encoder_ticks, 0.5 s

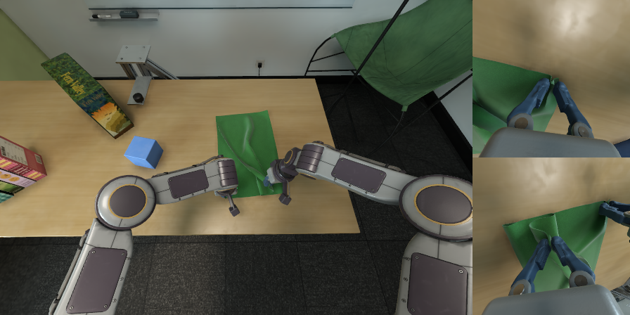R joints 112 22 45 90 35 -26 -28, 436 -115 804, 0 30 -95, -21 93 29, 2. L joints 99 -1 57 76 60 -16 -5, 409 35 757, 1 0 -100, -9 100 0, 7. Torso joints 393. Base. Head 0 63. Camera 223 0 1416, 45 0 -89, 0 -100 0
3323,2297,2557,3070,2451,1747,1726,2,3179,2033,2698,2915,2726,1867,1987,7,393,0,0,2048,2048,2765

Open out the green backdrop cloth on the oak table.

3323,2297,2557,3070,2451,1747,1726,0,3212,2042,2713,2938,2744,1849,1995,6,393,0,0,2048,2046,2765
